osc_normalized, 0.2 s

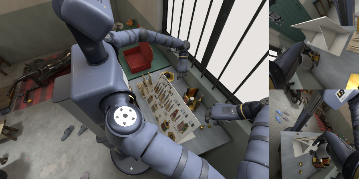R 440 -246 1124, -2 7 -100, -79 61 6, 7, tips 15 31 125, 16 62 125, 6 43 74, -10 40 66, -21 39 60. L 516 172 981, -4 -8 -100, 51 86 -9, 10, tips 15 -29 124, 15 -65 125, 6 -44 75, -10 -40 66, -22 -39 60. Base. Camera 107 -386 1733, 7 60 -79, 95 -29 -14

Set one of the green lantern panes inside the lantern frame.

[0.000, 0.000, 0.000, 0.000, 0.000, 0.000, 0.85, 0.000, 0.000, 0.000, 0.000, 0.000, 0.000, 0.000, 0.000, 0.000, 0.000, 0.000, 0.000, 0.000, 0.000, 0.000, -0.162, 0.213, 0.004, -0.002, -0.013, -0.404, 0.78, 0.000, 0.000, 0.000, 0.000, 0.000, 0.000, 0.000, 0.000, 0.000, 0.000, 0.000, 0.000, 0.000, 0.000, 0.000, 0.000, 0.000, 0.000]
